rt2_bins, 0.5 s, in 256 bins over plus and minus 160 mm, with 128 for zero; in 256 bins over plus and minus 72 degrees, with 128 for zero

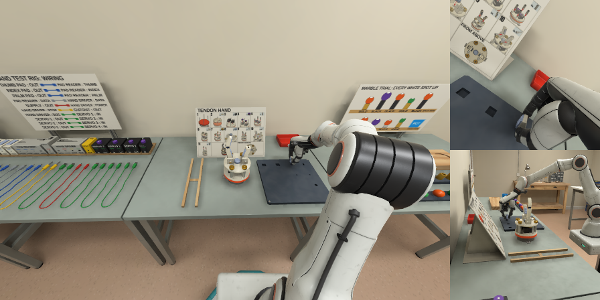R 678 -216 36, 0 0 -100, 100 4 0, 2, tips 22 48 176, 23 82 178, 9 62 97, -14 57 86, -30 57 78. Base. Camera 28 156 620, 78 1 -62, 1 -100 0

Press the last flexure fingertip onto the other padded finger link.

0 128 127 147 128 128 128 254 128 128 128 128 128 128 128 128 124 127 129 125 127 129 125 128 128 128
